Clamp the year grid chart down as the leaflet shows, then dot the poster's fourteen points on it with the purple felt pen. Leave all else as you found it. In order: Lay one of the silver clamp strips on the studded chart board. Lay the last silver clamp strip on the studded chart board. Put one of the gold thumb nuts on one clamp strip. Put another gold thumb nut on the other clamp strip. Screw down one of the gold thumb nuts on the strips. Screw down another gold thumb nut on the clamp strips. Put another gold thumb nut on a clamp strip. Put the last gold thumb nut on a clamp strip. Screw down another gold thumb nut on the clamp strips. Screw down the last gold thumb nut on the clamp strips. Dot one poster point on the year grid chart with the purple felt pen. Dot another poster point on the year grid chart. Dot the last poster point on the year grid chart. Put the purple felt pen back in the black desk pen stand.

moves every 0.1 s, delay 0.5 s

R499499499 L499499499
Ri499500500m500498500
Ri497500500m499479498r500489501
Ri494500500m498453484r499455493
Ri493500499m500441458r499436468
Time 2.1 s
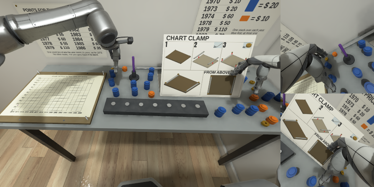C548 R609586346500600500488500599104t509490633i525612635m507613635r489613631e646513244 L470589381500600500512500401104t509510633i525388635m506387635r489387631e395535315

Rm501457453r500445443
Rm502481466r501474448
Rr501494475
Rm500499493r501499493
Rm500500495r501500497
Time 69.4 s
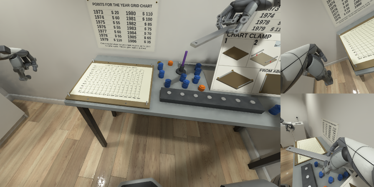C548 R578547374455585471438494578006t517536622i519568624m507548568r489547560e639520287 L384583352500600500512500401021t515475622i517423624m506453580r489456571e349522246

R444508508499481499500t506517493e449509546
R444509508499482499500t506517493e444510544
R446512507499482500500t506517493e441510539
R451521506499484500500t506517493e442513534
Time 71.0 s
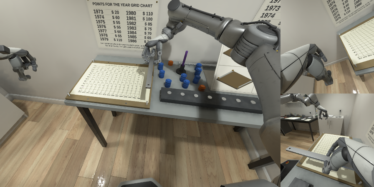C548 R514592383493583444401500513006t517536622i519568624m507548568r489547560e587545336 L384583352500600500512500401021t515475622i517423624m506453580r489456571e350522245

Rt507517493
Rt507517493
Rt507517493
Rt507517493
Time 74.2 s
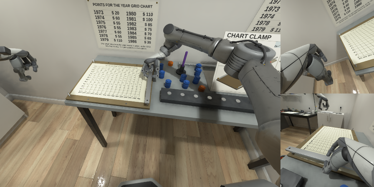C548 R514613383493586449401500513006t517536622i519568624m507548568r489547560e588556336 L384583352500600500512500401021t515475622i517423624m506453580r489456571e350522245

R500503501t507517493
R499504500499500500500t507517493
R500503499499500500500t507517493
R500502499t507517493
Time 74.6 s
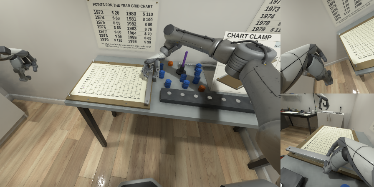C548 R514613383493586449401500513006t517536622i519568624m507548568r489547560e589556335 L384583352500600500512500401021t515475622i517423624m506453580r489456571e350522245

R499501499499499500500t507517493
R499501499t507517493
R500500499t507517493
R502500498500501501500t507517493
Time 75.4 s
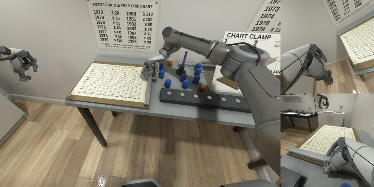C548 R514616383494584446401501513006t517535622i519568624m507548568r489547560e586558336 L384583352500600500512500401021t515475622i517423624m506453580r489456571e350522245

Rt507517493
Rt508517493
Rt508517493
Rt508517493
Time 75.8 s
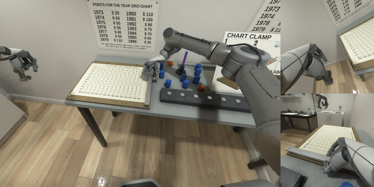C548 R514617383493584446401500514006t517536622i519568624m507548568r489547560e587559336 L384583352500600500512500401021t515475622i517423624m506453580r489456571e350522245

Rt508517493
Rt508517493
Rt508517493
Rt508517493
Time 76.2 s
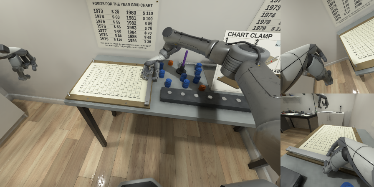C548 R514616383493583445401500513006t517536622i519568624m507548568r489547560e586557336 L384582352500600500512500401021t515475622i517423624m506453580r489456571e350522245

R501500499t508517493
R501502499t508517493
R501503499t508517493
R501503499t507516494
R501502499t504508497i501493497
Rt500499500i500499500
Ri500501500
Rt500499500
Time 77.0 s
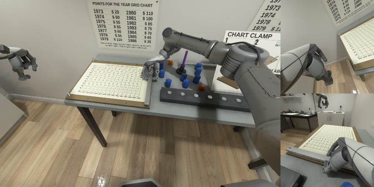C548 R514617383493583445401500513006t517536622i519568624m507548568r489547560e585558336 L384582352500600500512500401021t515475622i517423624m506453580r489456571e350522245

R501499499i500501500
Rt500499500i500501500
Rt499495500i499505500m500500501r500499501
Rt499494499i499504499m500499506r500498505
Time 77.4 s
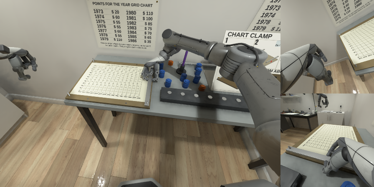C548 R514619383493583445401500513007t517535622i519569624m507548568r489547560e585559336 L384582352500600500512500401021t515475622i517423624m506453580r489456571e350522245

Rt499495500i499502499m500498508r500499506
Rt500498500m500498508r500499506
Rm500500506r500499506
Rm500501504
Rr500499503
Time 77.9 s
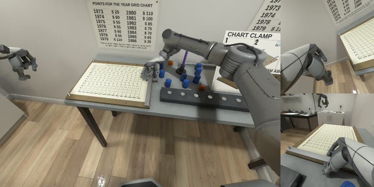C548 R514619383493583445401500513013t516531622i518573624m507548569r489546561e585559336 L384582352500600500512500401021t515475622i517423624m506453580r489456571e350522245

Rr500500502
Rm500500501
R501494499
R501486499t500499500i500501500
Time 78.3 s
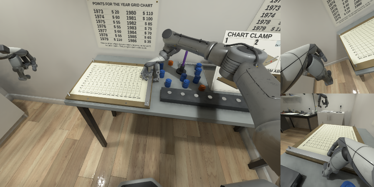C548 R514619383493583445401500513016t516528622i517574623m507546578r489544569e585559336 L384582352500600500512500401021t515475622i517423624m506453580r489456571e350522245

R503472499500501500500t499496500i499504500
R506458499501502499500t499492500i499508500e510476498
R515456501504507498500t498490502i499510502e522470494
R525465503507512496500t498491503i499508503 Le500500504
R533474504508515495500t499495503e538475483
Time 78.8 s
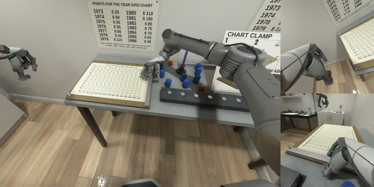C548 R514618383493583445401500513016t516528622i517574623m507547580r489544571e585558336 L384582352500600500512500401021t515475622i517423624m506453580r489456571e350522245

R535476504508515495500
R534480504508516495500
R533478505509516494500
R533479504509516494500
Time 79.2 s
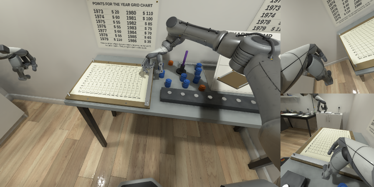C548 R517603384492585448402502518027t515521622i517581624m507547580r489544571e592548335 L384582352500600500512500401021t515475622i517423624m506453580r489456571e350522245

R533478503509515495500
R533479504509515495500e522478476
R533479505509516494500
R532480505509516493500
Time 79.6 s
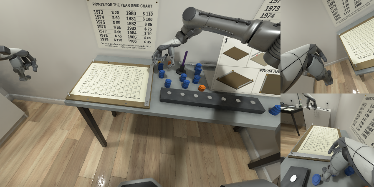C548 R530594387488591461409506540034t514516625i516585626m507547580r489544571e608538326 L384583352500600500512500401021t515475622i517423624m506453580r489456571e349522245

R531481504509515493500
R530484505508515493500
R529489507507516492500
R528493509506516491500t499497503i500504504
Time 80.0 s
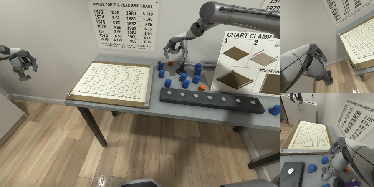C548 R544586390489596476421506561034t514516625i516585626m507547580r489544571e620529315 L384583352500600500512500401021t515475622i517423624m506453580r489456571e349522245

R526497509506515490500t498493507i500507507
R525500510505515490500t498491508i500509508
R524503511504515489500i500507505
R523506512503515488500
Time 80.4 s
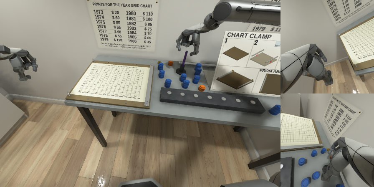C548 R558578393494599490438504578034t514516625i516585626m507547580r489544571e627522306 L384583352500600500512500401021t515475622i517423624m506453580r489456571e349522245

R521508513503515488500e490500512
R520509513503515488500t500499500
R521509513503515488500
R522512513502515488500t500499500
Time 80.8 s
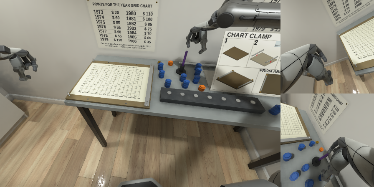C548 R570576398506600499458504591044t512510632i516593633m507547580r489544571e629521303 L384583352500600500512500401021t515475622i517423624m506453580r489456571e349522245

R524514515502515487500
R524517516502513488500
R524521516501511490500
R524524516500508493500
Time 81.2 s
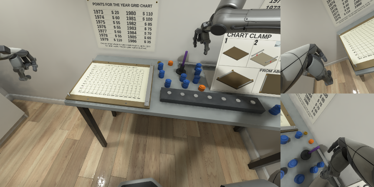C548 R580579403522597500480505598049t511507634i516597635m507547580r489544571e626521306 L384583352500600500512500401021t515475622i517423624m506453580r489456571e349522245

R523525515500505495500
R522526515500503496500e490514512
R521527514500502497500
R518523513500502498500
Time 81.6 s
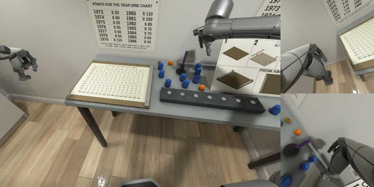C548 R590585410538593496502503600050t511506634i516597635m507547580r489544571e621524313 L384583352500600500512500401021t515475622i517423624m506453580r489456571e350522245

R515519510
R509512506500501499500
R504505501
R501501499
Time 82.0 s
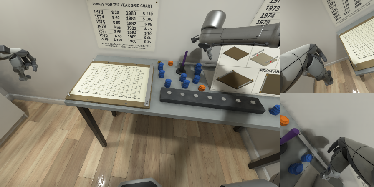C548 R600595417544589492512503599050t511506634i516597635m507547580r489544571e617530318 L384583352500600500512500401021t515475622i517423624m506453580r489456571e349522245

hold
hold
hold
hold
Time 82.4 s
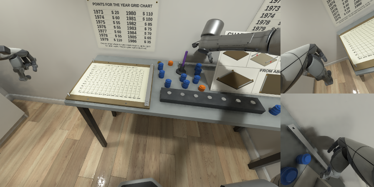C548 R606603421546589491514503599050t511506634i516597635m507547580r489544571e615535321 L384583352500600500512500401021t515475622i517423624m506453580r489456571e349522245

hold
R500500499
R502505500
R503511501
R504519501
R505524501
R504525500
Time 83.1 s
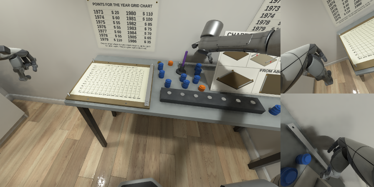C548 R607603422546588491514503599050t511506634i516597635m507547580r489544571e615535321 L384583352500600500512500401021t515475622i517423624m506453580r489456571e349522245

R502522500
R501516499e496508503
R501510499
R500505499
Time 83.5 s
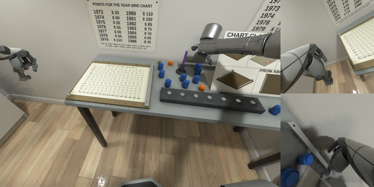C548 R607607422546588491514503599050t511506634i516597635m507547580r489544571e614538322 L384583352500600500512500401021t515475622i517423624m506453580r489456571e349522245

hold
hold
Rt500501500i501498500
Rt500502500i501497500
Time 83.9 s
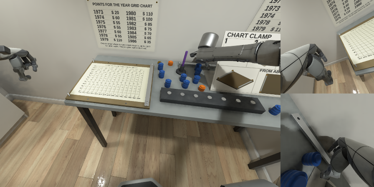C548 R609618423546588490514503599050t511506634i516597635m507547580r489544571e613543323 L384583352500600500512500401021t515475622i517423624m506453580r489456571e349522245

R500500499t500511500i501489500m500500498r500500498
Rt501521499i501479499m500500496r500500497
Rt501522498i502478498r500500497
R501501498t500517497i502481497m500500497r500500497
R502502498t499507498i501492498m500500497r500500497
R502502498t499504498i501495498m500500497r500500497
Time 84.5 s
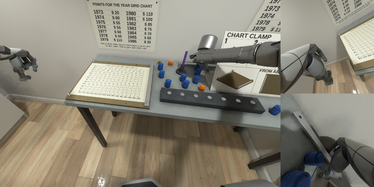C548 R609620423546588491514503599049t511506634i516596635m507547580r489544571e613544323 L384583352500600500512500401021t515475622i517423624m506453580r489456571e349522245

R502503498t498500499i501499499m500500497r500501497
R502503498500500500500t498501499i501497499m500500497r500501497
R503504498t497499500i500500501m500500497r500501497
Rt498501499i500498500m500500497r500501497
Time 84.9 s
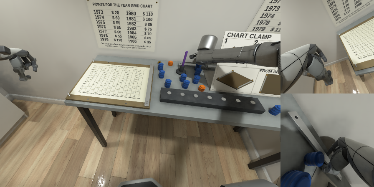C548 R609620423546588491514503599016t515528633i517575634m507547576r489544568e613544323 L384583352500600500512500401021t515475622i517423624m506453580r489456571e350522245

R503506498t498499500i500500501m500500497r500501497
Rt498501500i501498500m500501497
R504507497t497499501i500501501r500501498
R504507497499500500500t498501500i501499500m500501498r500501499
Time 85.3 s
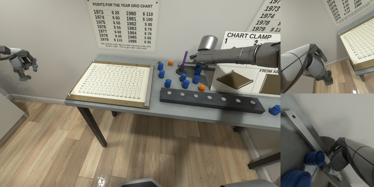C548 R609620423546588491514502599013t516531631i518573632m507547572r489545564e614544323 L384583352500600500512500401021t515475622i517423624m506453580r489456571e350522245

Rt498503499i501497500m500501499
Rt498505498i501496499
Rt498504498m500500501
Rt498502499
R503506497t498501499
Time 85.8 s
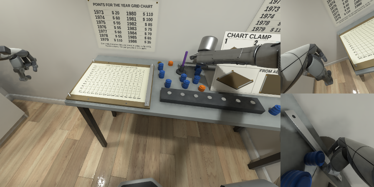C548 R610620423546588492514501599013t516531631i518572632m507548568r489546560e614545323 L384583352500600500512500401021t515475622i517423624m506453580r489456571e350522246

Rt498501499i501495498
R503506497t498502498i501491492
R503507497501500500500t499500497i501494493m500499502r500499503
R502506497502500500500t498495500i502485494m500499512r500497512
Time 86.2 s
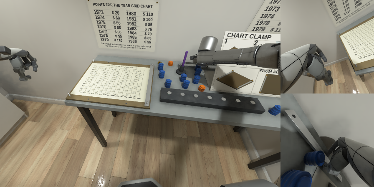C548 R610620423546588493513501599009t516534630i518571631m507549567r489547560e614545323 L384583352500600500512500401021t515475622i517423624m506453580r489456571e350522246

R501506497502500500500t496487505i503480493m500499509r500497509
R501505498t497497505i505475490m500500503r500499503
Rt497503502i505475486m500500497r500500497
Rt499508499i505478487
Rt501515492i505478487m500500497r500501497
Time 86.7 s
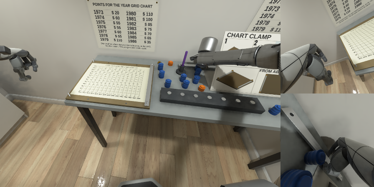C548 R610621423547588494514500599008t517534627i518568626m507548569r489546561e614545323 L384583352500600500512500401021t515475622i517423624m506453580r489456571e350522246

Rt504525483m500500497r500501497
Rt504525484i504480488m500500497
Rt503525488m500500497r500501497
Rt502518494i503485492
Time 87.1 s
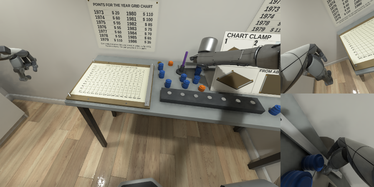C548 R610620423547588494514499599011t515526631i519558625m507547574r489544566e615545323 L384583352500600500512500401021t515475622i517423624m506453580r489456571e350522246

Rt501506500i501495498m500500501r500500501
Rt500500502i500500501
Ri500501500
Ri499501500
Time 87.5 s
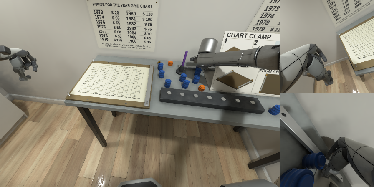C548 R610622423547588494513499599010t515525624i520556624m507547571r489545563e614546322 L384583352500600500512500401021t515475622i517423624m506453580r489456571e349522246

Rt500499502i500501500
Rt498494506i499503500
Rt498490507i499508499m500500502r500499502
Rt497486505i498512498m500500505r500499505
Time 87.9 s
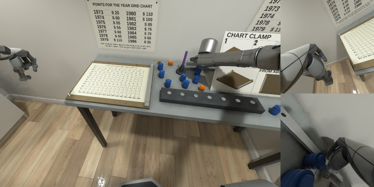C548 R610622423546588495514499599013t515523625i520557625m507547571r489545564e615546322 L384583352500600500512500401021t515475622i517423624m506453580r489456571e350522246

Rt497480502i499512499m500500505r500499505
Rt496476499i499510500m500500505r500499505
Rt496476498i499508500m500500504
R503505497t497484499
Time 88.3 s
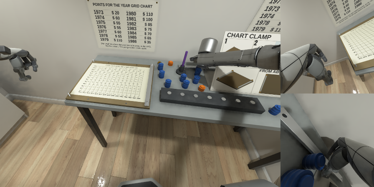C548 R610621423546588494513499599014t515523628i519560625m507547571r489545564e615546322 L384583352500600500512500401021t515475622i517423624m506453580r489456571e350522246

R502498497t499491499m499500502r500500501
R502487498
R502470499
R500459499t501506502e502479496
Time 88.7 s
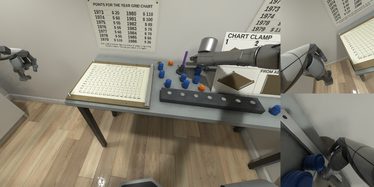C548 R610621423547588494513500599034t512510630i518574624m507547577r489543570e615545323 L384583352500600500512500401021t515475622i517423624m506453580r489456571e350522246

R499462499t502511501e499481499
R500473499t502512500e499488499
R500487499t502509498e497494502
R501496499t501505498e497500503
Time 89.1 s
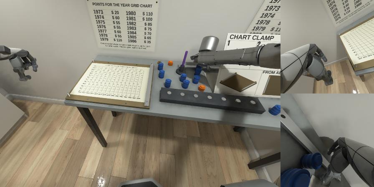C548 R610618422547588494514499599048t510498629i517578623m506547580r489543571e615544321 L384583352500600500512500401021t515475622i517423624m506453580r489456571e349522245

Rt501504498
Rt501503498
Rt501503497
Rt501503497
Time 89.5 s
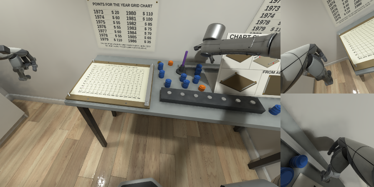C548 R610604423547588495513499599037t512509630i517578623m506547580r489543571e617536320 L384583352500600500512500401021t515475622i517423624m506453580r489456571e350522245

Rt501503497
hold
Rt501503498
hold
Rt501503499
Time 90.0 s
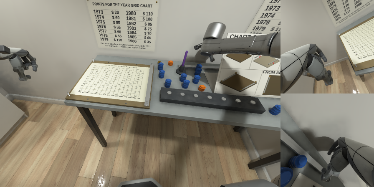C548 R610604422547588494514499599029t514517624i517578623m506547580r489543571e617536320 L384583352500600500512500401021t515475622i517423624m506453580r489456571e349522245

Rt501503499
hold
R500500499t500501500i500498500
R498507497500499499500t500503500
R497514496499497498500t500504500
R497522495499496497500t500502500i500498500
R498526496499497498500t500507499i501492498m501500498r500500498
R500527497500498499500t500502500i500499500m501500500r501500500
R501525498t501506499i501495499m500500499r500500499
